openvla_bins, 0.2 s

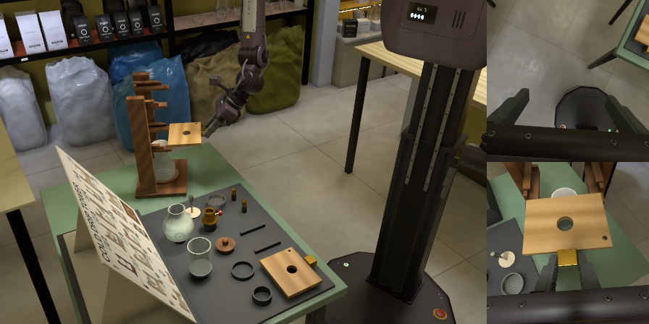R -113 -98 1390, -64 67 38, -9 -55 83, 27. L 496 91 958, -22 93 31, -77 -36 53, 110. Base. Camera 866, 0 -83 -56

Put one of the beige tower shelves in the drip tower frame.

126 129 128 128 128 128 0 128 128 128 128 128 128 255 128 128 128
